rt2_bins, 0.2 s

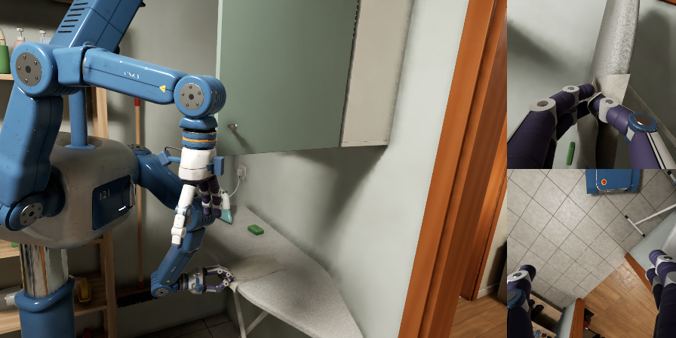R 546 -225 1329, 0 0 -100, 0 100 0, 126, tips 0 -75 146, 12 74 147, -12 74 147. L 447 264 896, 84 55 -3, 7 -16 -98, 0, tips 0 7 146, 12 -5 148, -12 -6 147. Camera 800 -769 1601, -26 93 -26, 96 29 7

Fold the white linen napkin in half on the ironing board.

0 128 128 128 128 128 128 0 128 128 128 128 128 128 128 128 128 128 127 128 128 129 128 255 128 128 128 128 128 128 128 128 128
